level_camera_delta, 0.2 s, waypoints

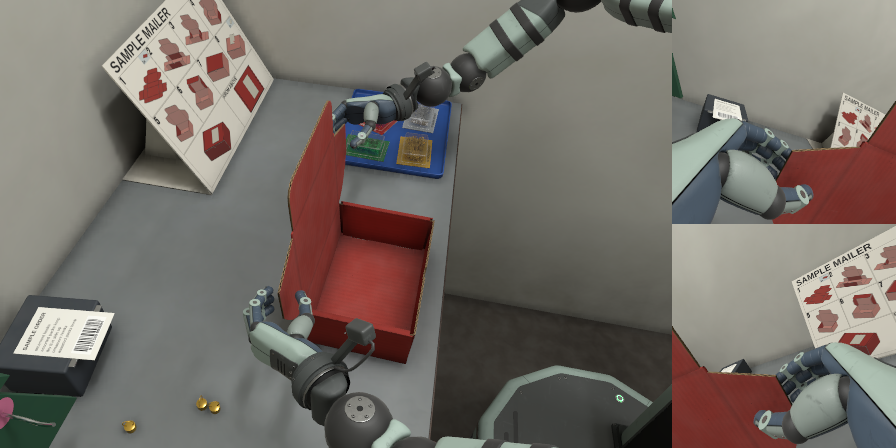R 21 563 717, -40 22 -89, -91 0 41, 29, tips 13 18 105, 18 60 105, 3 59 105, -10 59 102. L -57 563 394, 4 23 97, 100 0 -5, 27, tips 13 -20 104, 18 -59 105, 4 -59 105, -11 -59 102. Base. Camera 1504, 1 73 68, 100 -2 0

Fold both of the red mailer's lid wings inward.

R501499500500502500491t500505500i500497500m500495500r500495500 L501500500500499500492t500495500i500505500m500504500r500505500 B500500500
